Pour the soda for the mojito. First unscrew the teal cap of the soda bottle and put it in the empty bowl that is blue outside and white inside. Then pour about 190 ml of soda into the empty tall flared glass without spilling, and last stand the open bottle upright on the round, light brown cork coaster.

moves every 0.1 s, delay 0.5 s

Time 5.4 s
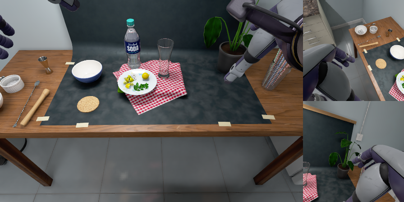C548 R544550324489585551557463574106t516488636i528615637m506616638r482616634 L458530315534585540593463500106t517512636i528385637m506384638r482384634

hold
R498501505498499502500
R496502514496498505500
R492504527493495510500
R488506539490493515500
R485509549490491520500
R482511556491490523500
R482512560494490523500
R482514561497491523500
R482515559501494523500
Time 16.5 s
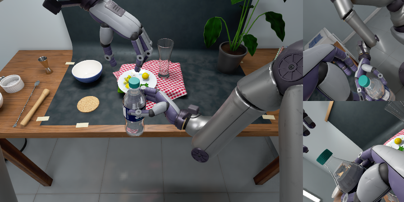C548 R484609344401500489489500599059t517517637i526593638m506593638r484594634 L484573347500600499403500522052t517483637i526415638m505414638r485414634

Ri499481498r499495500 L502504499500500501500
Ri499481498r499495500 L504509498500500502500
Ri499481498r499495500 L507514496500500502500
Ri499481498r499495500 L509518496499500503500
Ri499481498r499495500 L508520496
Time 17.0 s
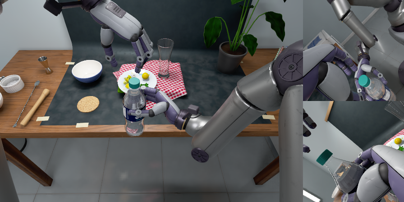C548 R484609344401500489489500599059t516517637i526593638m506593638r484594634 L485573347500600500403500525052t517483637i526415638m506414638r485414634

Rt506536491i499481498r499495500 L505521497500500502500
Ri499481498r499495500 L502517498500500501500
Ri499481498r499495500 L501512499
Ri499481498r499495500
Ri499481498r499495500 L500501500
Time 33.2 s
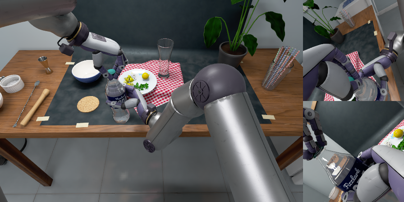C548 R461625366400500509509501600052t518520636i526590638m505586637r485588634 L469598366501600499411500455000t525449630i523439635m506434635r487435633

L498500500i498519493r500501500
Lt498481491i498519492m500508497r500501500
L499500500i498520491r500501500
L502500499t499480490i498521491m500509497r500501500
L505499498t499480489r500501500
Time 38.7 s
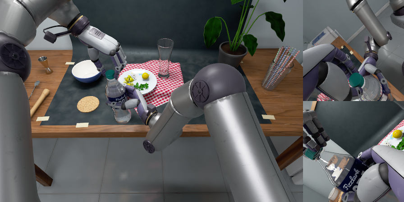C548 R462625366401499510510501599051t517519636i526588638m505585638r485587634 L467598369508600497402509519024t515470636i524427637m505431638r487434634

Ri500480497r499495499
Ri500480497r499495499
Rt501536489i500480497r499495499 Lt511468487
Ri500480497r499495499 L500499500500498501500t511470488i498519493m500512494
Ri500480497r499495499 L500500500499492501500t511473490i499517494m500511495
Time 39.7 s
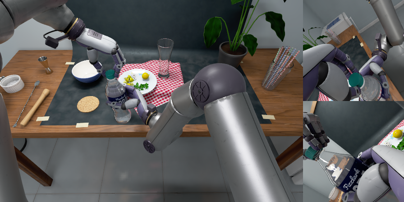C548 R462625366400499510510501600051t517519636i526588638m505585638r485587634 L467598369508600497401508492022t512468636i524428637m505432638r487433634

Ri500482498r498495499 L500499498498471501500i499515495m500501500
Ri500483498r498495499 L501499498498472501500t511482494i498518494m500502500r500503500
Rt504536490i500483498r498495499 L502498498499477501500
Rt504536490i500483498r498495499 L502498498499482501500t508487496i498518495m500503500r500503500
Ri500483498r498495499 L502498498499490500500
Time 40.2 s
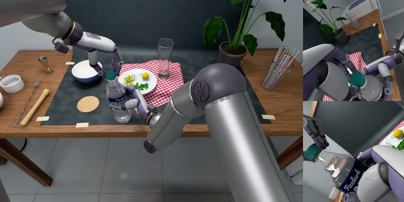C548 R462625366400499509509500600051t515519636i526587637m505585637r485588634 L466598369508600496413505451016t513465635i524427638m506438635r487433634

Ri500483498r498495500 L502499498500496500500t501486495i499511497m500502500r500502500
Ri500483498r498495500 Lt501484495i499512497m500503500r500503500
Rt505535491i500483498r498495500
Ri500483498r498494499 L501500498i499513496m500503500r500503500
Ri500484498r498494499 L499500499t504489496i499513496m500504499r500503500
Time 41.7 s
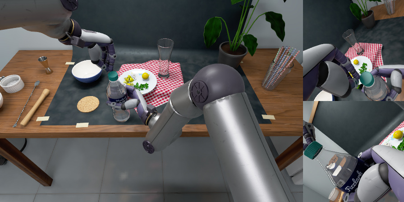C548 R462625366401499510510499599049t516520636i526587638m506585637r485589634 L464592369509600497442503419000t517450633i523439637m505441637r487439635

Ri500481497r498494499 L504500497501531501500
Ri500481497r498494499 L505501497501531501500
Ri500481497r498494499 L504502497502531501500
Ri500481498r498495500 L504502497501530501500
Ri500481498r498495500 L504501497501528501500
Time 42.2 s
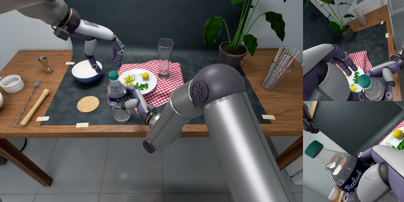C548 R462625366401499510510500599049t517521636i526588638m505585637r485589634 L466589368505600497413503451051t517482637i526415638m505415638r485414634

Ri500481498r498495500 L504501498501522501500
Ri500481497r498494499 L502501498500515501500
Ri500480497r498494499 L501502499499508501500
Ri500480497r498494499
Ri500481497r498495499 L500500500500500500500
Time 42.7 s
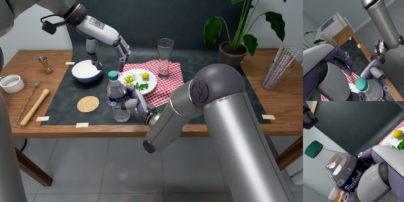C548 R462625366401499510510500599049t517521636i526588638m506585637r485589634 L469589366501600500401501511052t517483637i526415638m505415638r485414634

Ri500481497r497495500
Ri500481497r497495500 L500500500
R500501501i500481498r497495500 L500505503
R500502502498500500500i500481498r497494499 L500510505
R501502502i500481497r497495499 L499513505
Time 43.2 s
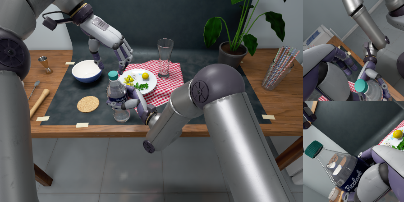C548 R462625366401499510510500599049t517521636i526588638m506585637r485588633 L469590366500600500403500525052t517483637i526415638m505415638r485414634

R501503501498500500500i500480497r497495499 L500515504
Ri500480497r497495500 L500514503
Ri500481497r497495500 L500511501
Ri501481497r497495500
Ri501481497r497495499 L500502500
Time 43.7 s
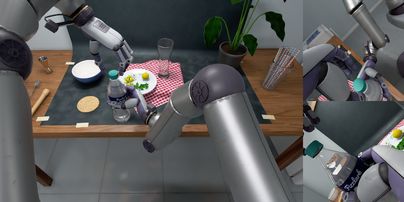C548 R462625367401499510510501599049t517521636i526588638m506585637r485588633 L469592367500600500403500525052t517483637i526415638m505415638r485414634

Ri501481498r497495499
Ri501481498r497495499
Ri501481498r497495500
Ri501481497r497495500 L500499500
Rt502534491i501481497r497495500 Lt500497500i500503500m500504499r500503500
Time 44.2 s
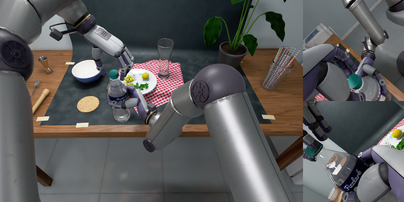C548 R462625367401499510510502599049t518521636i526588638m505585637r485588633 L469598368500600500403500525052t517483637i526415638m505415638r485414634

Ri501481497r497495499 L500499499t500495500i500505500m500506499r500505500
Ri501481498r497495499 Lt500495500m500505500r500505500
Ri501481498r497495499 L500500500t500496500i500505500m500504500r500505500
Ri501481498r497495500 Lt500497500i500505500m500504500r500505500
Ri501481497r497495500 Lt500497500i500505500m500505500r500505500
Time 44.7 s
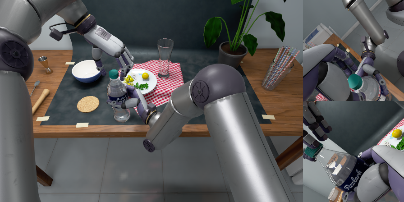C548 R462625367401499510510502599049t518521636i526588638m505585637r485588633 L469598368500600500403500525051t517483637i526415638m505415638r485414634

Ri501481497r497495500 Lt500497500i500505500m500504500r500505500
Ri501481497r497495499 Lt500496500i500505500m500504500r500505500
Rt501534491i501481498r497495499 Li500505500m500504500r500505500
Ri501481498r497495499 Lt499496500i500505500m500504500r500505500
Ri501481498r497495500 Lt499496500i500499500m500499500r500505500
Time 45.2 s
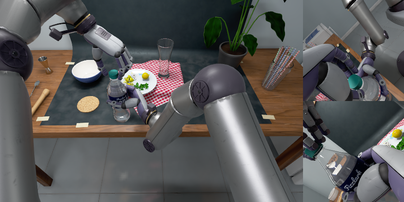C548 R462625367401499510510502599049t518521636i526588638m505585637r485588633 L469597368500600500403500525037t517476637i525423638m505423637r486422634

Ri501481497r497495500 Lt500495499i500504499m500501499r500504500
Ri501481497r497495500 Lt502481495i499512497m500506498
Ri501481497r497495499 Lt503469489i498520493m500511496
Ri501481498r497495499 Lt504466486i498522491m500512495
Ri501481498r497495499 Lt504465486i498523491m500513495r500502500
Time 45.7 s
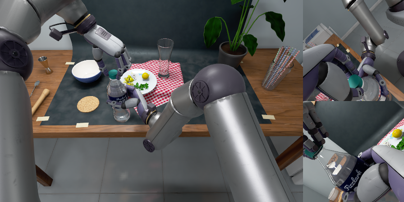C548 R462625367401499510510502599049t518521636i526588638m506585637r485588633 L469597368500600500403500525027t517472637i524429638m505428638r487430634

Ri501481498r497495500
Ri501481497r497495500
Ri501481497r497495500 Lm500513495
Ri501481497r497495499
Ri501481498r497495499
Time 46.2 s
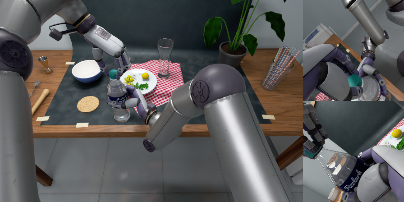C548 R462625367401499510510502599049t518521636i526588638m505585637r485588633 L469597368500600500403500525023t517469636i524430638m505428637r487433634

Ri501481498r497495499 L500500501500498500500
Ri501481498r497495500 L500500502500489500500
Ri501481497r497495500 L501500503500477500500
Rt500533491i501480497r497495500 L501500503500468500500
Ri501479497r497495499 L501500504501463500500
Ri501478497r497494499 L501500503501463501500t512466486i498521492m500516494
Rt499531491i501477496m500489497r497494499 L500500502501466501500
Rt500525493i501477497r497494500 L499500500501474500500
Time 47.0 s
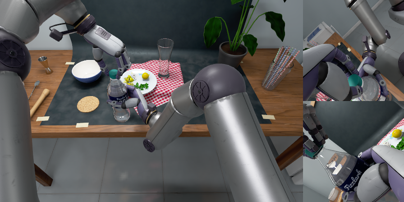C548 R462625367401499510510502599049t518521636i526589638m505585637r485588633 L469597368500600500402500518023t516469636i524430638m506428638r487435634

Ri501478497r497494500 L498501500501482500500
Ri501479497r497494500 L498501501501490501500t514466486i499517493m500518492
Ri501479497r497494499
Ri501478496r497494499 Lt516466486m500519492
Ri501478496r497494499
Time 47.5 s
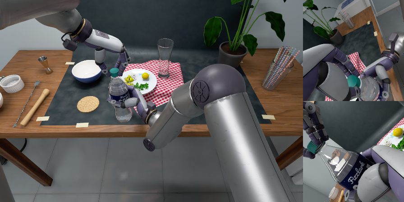C548 R461626368400499509509503600041t517528635i526589638m506583637r485587633 L470597369501600499410500457022t512468636i524433637m505426638r487435634

Ri501480497r497495499 L498500502500500501500t513474492i499512496m500514495
Ri501479497r497495500 L498500502500505501500t502492498i500504499m500505499
Ri501479497m500494499r497495500 L497501502500511501500t491503500i500498500m500499500
Ri501479497r497495500 L497501502500517501500t490507500i500497500m500498500r500498500
Ri501479497r497495499 L497501502500523500500t490506500i500497500m500497500r500497500
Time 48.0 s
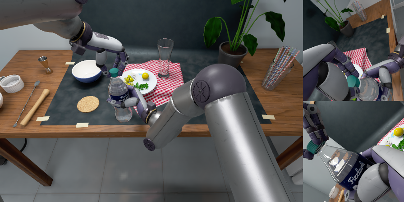C548 R461626367400500508508503600041t517528635i526588637m505582636r485585633 L470597368501600500417501444022t510468636i524434637m505425639r487435634

Ri501479497r497495499 L498501501500529500500t494503500i500499500m500498500r500497500
Ri501480497r497495499 L497501501500533500500t498506500i500495500m500495500r499493500
Rt501525493i501480497r497495499 L498501500500536500500t503510500i501488500m500491499r499486500
Ri501480497r497495499 L498501500499536500500t505511501i501484500m500491499
R501502500i501481498r497495500 L499501500499530500500t505507501m500496500r499489500
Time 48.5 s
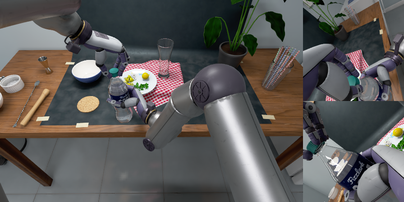C548 R462626367400500509509503600040t517528635i526588637m505581636r485584633 L470597368500600500408500461026t513470636i524431637m506423639r487434634

Ri501481498r497495500 L499501499499522500500i500496500
Ri501481497r497495499 L500500499499512501500i500502500m500501500
Ri501481497r497495499 Lt501500500
Ri501481497r497495499 Lr500499500
Ri501482497r497495499
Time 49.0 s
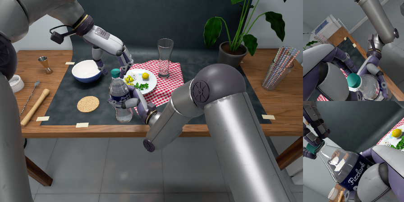C548 R462626367400499510510502599040t517527635i526587637m506581636r485584633 L469597368501600501401501515047t513479636i525417638m505414638r486420634

Ri501482497r497495499
Ri501482498r497495499 L502500502499500499500
Ri501482498r497496499 L504500503498500498500
Ri501482498r497496500 L504501503498500498500
Ri501481497r497496500 L502500502498500499500
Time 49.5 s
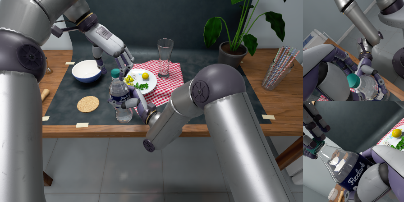C548 R462626367401499510510502599040t517527635i526586637m506580636r485584633 L469597368500600500406500535052t516483637i526415638m505414638r485414634

Ri501481497r497495499 L501500501
Ri501481497r497495499
Ri502482497r497495499
Ri502482497r497495499 Lt500497500i500502500m500503500r500503500
Ri502482497r497495499 Lt500495500i500505500m500505500r500505500
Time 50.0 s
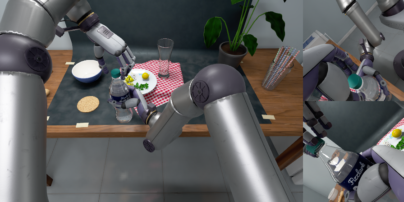C548 R462626367401499510510502599040t517527635i526586637m506580636r485584633 L471597369502600498406503535052t516483637i526415638m505414638r485414634

Ri502482498r497495499 Lm500505500r500505500
Ri502482498r497496500 Lt500496500i500504500m500505500r500505500
Ri502482498r497496500 Lt500496500i500504500m500505500r500506500
Ri502482497r497495499 Lt500496500i500504500m500505500r500506500
Ri502481497r497495499 Lt500496500i500504500m500505500r500506500
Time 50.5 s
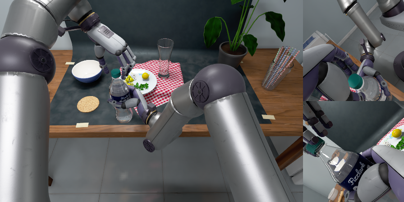C548 R462626367401499510510502599040t517527635i526586637m505580636r485583633 L471597369502600497406503535051t516482637i526415638m506415638r485414634

Ri502482497r497495499 Lt500496500i500504500m500505500r500506500
Ri502482497r497495499 Lt500496500i500504500m500505500r500506500
Rt502525493i502482497r497495499 Lt500495500i500504500m500502500r501506500
Ri502482497r497495499 Lt500498500i500504500m500500499r501506500
Ri502482498r497496499 Lt500494499m500503499r500501500
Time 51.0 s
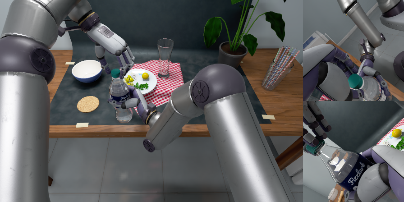C548 R462626367401499510510502599040t517527635i526586637m505580636r485584633 L471597369502600497406503535036t516475637i525422638m505424638r486424634

Ri502482498r497496500 Lt502480494i499510497m500508497
Ri502482498r497496500 Lt503473491i499514495m500510497r500499500
Ri502482497r497496500
Ri502482497m500496499r497495499 Lt503473491i499516495m500512496r500501500
Ri502482497r497495499 Lt503470489i499518494m500513495
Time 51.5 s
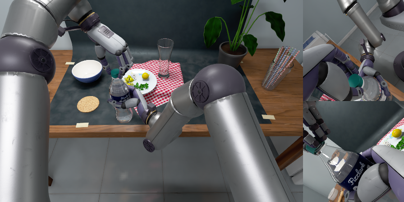C548 R462626367401499510510502599040t517527635i526586637m505580636r485583633 L471597369502600497406503535028t517471637i524427638m505427638r487433634

Ri502482497r497495499 Lt504466487i498520493m500514495
Ri502482498r497495499 Lt504465485i498521492m500514494
Ri502482498r497495499
Ri502482498r497495499 Lm500515494
Ri502482497r497495499 L500500501500498500500
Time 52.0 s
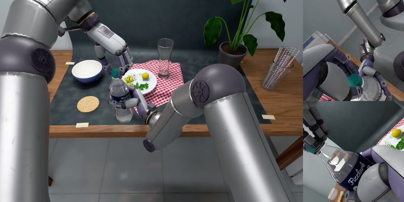C548 R462626367401499510510502599040t517527635i526586637m505580636r485584633 L471597369502600497406503535024t516469636i524428638m506428638r487433634

Ri502482497r497495499 L500500501500489501500
Ri502482497r497495499 L500500501500477501500
Rt501525494i502482497r497496499 L500500501500469501500
Rt501524494i501481497r497495499 L500500502500464502500t510466486i498520493
Ri501481497m500495499r497495499 L500500504500463502500
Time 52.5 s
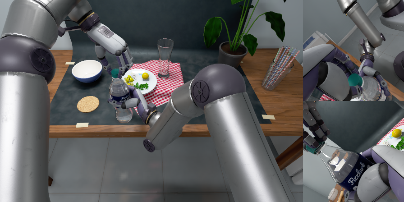C548 R462626367401499510510502599040t517527635i526586637m506580636r485583633 L471597369502600497406503535023t516468636i524428638m505428638r487434634

Ri501480497r497496500 L499500505500462501500t514466486m500517493
Ri501480497r497495500 L498500506501463501500t517466487
Ri502481498r497495499 L497500505501466502500t520465487m500518493
Ri502481498r497495499 L498500503501474502500
Rt499523494i501480497r497495499 L500500500501483501500t510464485i498521492m500514493
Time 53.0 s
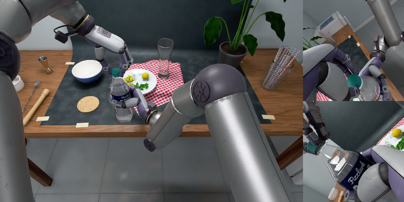C548 R462626368400499509509503600040t518528635i526587637m505581636r485584633 L471597370502600496400502493023t509468636i524430637m506427639r487434634

Ri501480497r497495499 L501500499501491501500t502465485i498523491m500511494
Ri501480497r497495499
Ri501481497r497495499 Lt498466486i498525491m500510495
Ri501481497r497495500 L500500500500500500500
Ri501481498r497496500
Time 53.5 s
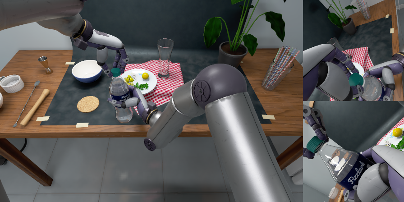C548 R462626368400499509509503600040t518528635i526587637m506581637r485584633 L470597371503600496425499434023t523468637i524427638m505432638r487434634

Ri501481498r497495499 L501500500500499500500t497468487i498522492
Ri501481498r497495499 L503500498500494501500t496470489i498521493m500509496
Ri501481497r497495499 L504500495499488501500t496472490
Ri501481497r497495499 L503500496499481501500t497474490i498520493
Ri502482497r497495499 L502500498500475501500t500474491i498519494
